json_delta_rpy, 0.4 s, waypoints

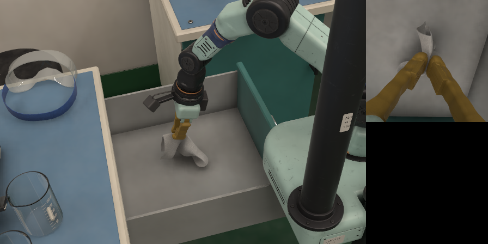R 294 298 108, 9 21 -97, 99 -10 7, 2. Camera -449 408 889, 70 -11 -71, -23 -97 -7

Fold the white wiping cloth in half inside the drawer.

{"arm": {"position": {"x": -1.9, "y": 3.7, "z": -1.3}, "rotation": {"roll": -6.4, "pitch": -1.1, "yaw": -2.2}, "grip": 0.05}}
